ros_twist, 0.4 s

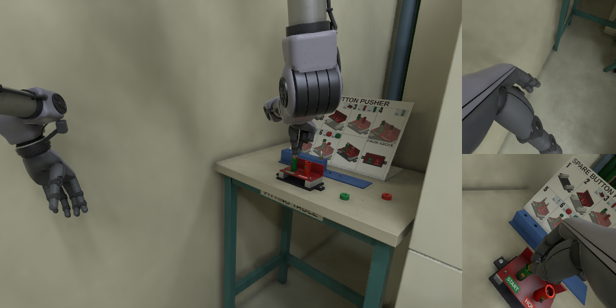R 455 -374 970, 9 1 -100, 86 -50 8, 0, tips 15 41 124, 21 56 125, 5 49 125, -12 43 56, -28 40 51. L 129 230 934, -52 -32 -79, -84 1 54, 96, tips 15 12 123, 26 -105 124, 5 -106 125, -16 -106 122, -40 -102 103. Base. Camera -475 -109 1253, 95 -5 -30, -4 -100 1

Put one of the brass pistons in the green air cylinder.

right_twist: {linear: {x: 0.001, y: 0.000, z: -0.008}, angular: {x: 0.00, y: 0.00, z: 0.00}}
right_gripper: {position: 0.000}
right_thumb: {thumb_x: 0.000, thumb_y: 0.000, thumb_z: 0.000}
right_index: {index_x: 0.000, index_y: 0.000, index_z: 0.000}
right_middle: {middle_x: 0.000, middle_y: 0.000, middle_z: 0.000}
right_ring: {ring_x: 0.000, ring_y: 0.000, ring_z: 0.000}
right_little: {little_x: 0.000, little_y: 0.000, little_z: 0.000}
left_twist: {linear: {x: 0.000, y: 0.000, z: 0.000}, angular: {x: 0.00, y: 0.00, z: 0.00}}
left_gripper: {position: 0.096}
left_thumb: {thumb_x: 0.000, thumb_y: 0.000, thumb_z: 0.000}
left_index: {index_x: 0.000, index_y: 0.000, index_z: 0.000}
left_middle: {middle_x: 0.000, middle_y: 0.000, middle_z: 0.000}
left_ring: {ring_x: 0.000, ring_y: 0.000, ring_z: 0.000}
left_little: {little_x: 0.000, little_y: 0.000, little_z: 0.000}
cmd_vel: {linear: {x: 0.000, y: 0.000}, angular: {z: 0.000}}
